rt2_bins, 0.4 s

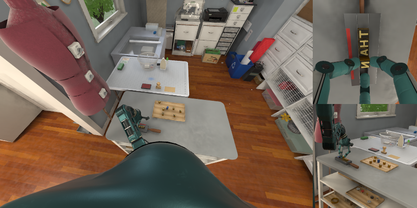R 409 209 793, -12 3 -99, -82 56 12, 23, tips 0 -18 151, 15 9 155, -21 12 153. Base. Camera 102 10 1540, 57 8 -82, 14 -99 0

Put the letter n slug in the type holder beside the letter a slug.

0 128 128 126 128 128 128 241 128 128 128 128 128 128 128 128 128 128 128 128
